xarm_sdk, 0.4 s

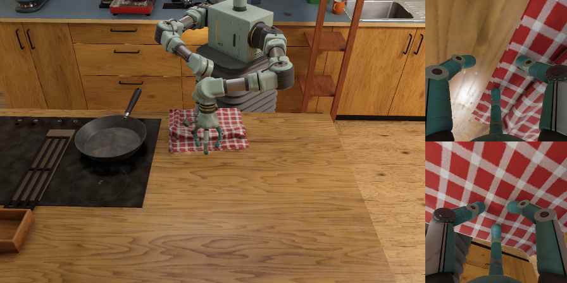R 424 176 16, 1 0 -100, 71 -71 0, 40, tips 0 -28 146, 24 14 146, -24 14 146. L 564 350 21, 16 15 -98, 24 -97 -11, 70, tips 0 43 147, 37 -22 147, -37 -22 147. Camera 1378 1223 980, -55 -57 -62, -72 69 1
right.set_servo_cartesian([423.9, 175.7, 15.7, 179.9, -0.4, 45.1])
right.set_gripper_position(237)
right.move_thumb(0.0, -27.6, 146.3)
right.move_index(24.2, 14.0, 146.5)
right.move_middle(-24.0, 14.3, 146.1)
left.set_servo_cartesian([564.2, 349.9, 20.8, -173.6, -10.9, 12.5])
left.set_gripper_position(417)
left.move_thumb(0.0, 42.6, 146.7)
left.move_index(37.4, -21.7, 147.0)
left.move_middle(-36.6, -21.9, 146.7)

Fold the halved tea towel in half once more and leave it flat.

right.set_servo_cartesian([423.9, 175.6, 14.2, 180.0, -0.3, 45.1])
right.set_gripper_position(242)
right.move_thumb(0.0, -28.3, 146.5)
right.move_index(24.3, 13.9, 146.6)
right.move_middle(-25.0, 13.3, 147.2)
left.set_servo_cartesian([569.1, 355.1, 18.1, -173.3, -11.2, 12.4])
left.set_gripper_position(426)
left.move_thumb(0.0, 43.6, 146.7)
left.move_index(37.6, -21.7, 147.0)
left.move_middle(-38.6, -21.0, 146.6)
